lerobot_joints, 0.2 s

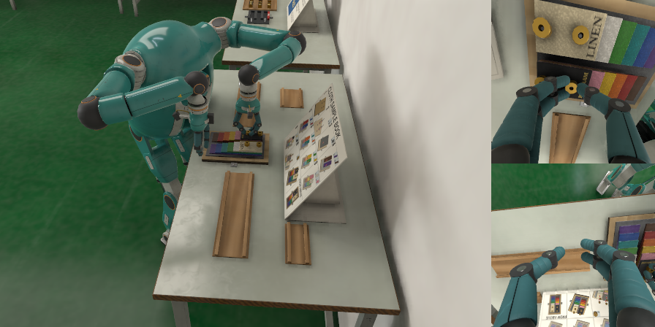R joints 93 79 -52 116 102 -99 -64, 434 -246 997, 0 1 -100, -57 82 0, 23, tips 0 -21 145, 12 19 146, -12 20 147. L joints 106 43 -75 112 -88 88 -45, 403 21 910, 0 0 -100, -73 -69 0, 9, tips 0 13 145, 12 -13 146, -12 -12 146. Torso joints 431. Base. Camera 1231 -955 1813, -50 58 -64, 75 66 1
{"right_j1.pos": 92.6, "right_j2.pos": 78.8, "right_j3.pos": -52.5, "right_j4.pos": 116.3, "right_j5.pos": 101.7, "right_j6.pos": -99.4, "right_j7.pos": -63.8, "right_grip.pos": 19, "right_thumb_x.pos": 0.0, "right_thumb_y.pos": -21.0, "right_thumb_z.pos": 145.2, "right_index_x.pos": 11.5, "right_index_y.pos": 19.3, "right_index_z.pos": 146.3, "right_middle_x.pos": -11.5, "right_middle_y.pos": 19.7, "right_middle_z.pos": 146.6, "left_j1.pos": 106.1, "left_j2.pos": 43.3, "left_j3.pos": -74.8, "left_j4.pos": 111.8, "left_j5.pos": -87.7, "left_j6.pos": 87.5, "left_j7.pos": -45.0, "left_grip.pos": 7, "left_thumb_x.pos": 0.0, "left_thumb_y.pos": 13.4, "left_thumb_z.pos": 144.6, "left_index_x.pos": 11.5, "left_index_y.pos": -12.7, "left_index_z.pos": 145.7, "left_middle_x.pos": -11.5, "left_middle_y.pos": -12.0, "left_middle_z.pos": 146.2, "t1.pos": 430.8, "forward.pos": 0.0, "left.pos": 0.0, "turn_left.pos": 0.0}

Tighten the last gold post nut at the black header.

{"right_j1.pos": 92.5, "right_j2.pos": 78.8, "right_j3.pos": -52.4, "right_j4.pos": 116.4, "right_j5.pos": 101.7, "right_j6.pos": -99.4, "right_j7.pos": -63.8, "right_grip.pos": 19, "right_thumb_x.pos": 0.0, "right_thumb_y.pos": -21.4, "right_thumb_z.pos": 145.3, "right_index_x.pos": 11.5, "right_index_y.pos": 19.8, "right_index_z.pos": 145.9, "right_middle_x.pos": -11.5, "right_middle_y.pos": 19.6, "right_middle_z.pos": 146.7, "left_j1.pos": 105.6, "left_j2.pos": 43.2, "left_j3.pos": -74.1, "left_j4.pos": 111.9, "left_j5.pos": -87.8, "left_j6.pos": 88.2, "left_j7.pos": -70.0, "left_grip.pos": 0, "left_thumb_x.pos": 0.0, "left_thumb_y.pos": 5.5, "left_thumb_z.pos": 141.4, "left_index_x.pos": 11.5, "left_index_y.pos": -7.3, "left_index_z.pos": 143.6, "left_middle_x.pos": -11.5, "left_middle_y.pos": -4.8, "left_middle_z.pos": 143.4, "t1.pos": 430.8, "forward.pos": 0.1, "left.pos": -0.2, "turn_left.pos": 0.0}
